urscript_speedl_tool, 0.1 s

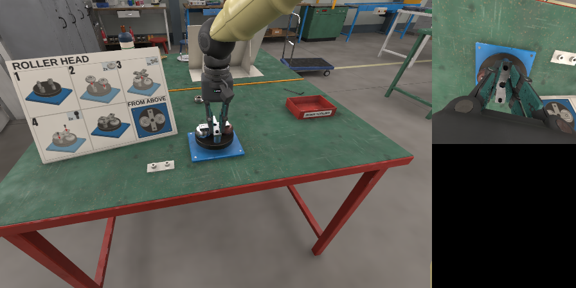R 1 339 506, 0 100 0, -100 -1 -7, 19. Camera 1264, 0 64 77, 100 0 0

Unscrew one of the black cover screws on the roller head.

speedl(in_tool([0.002, -0.026, 0.002, 0.02, 0.00, 1.68]), a=5)
rq_move(212)
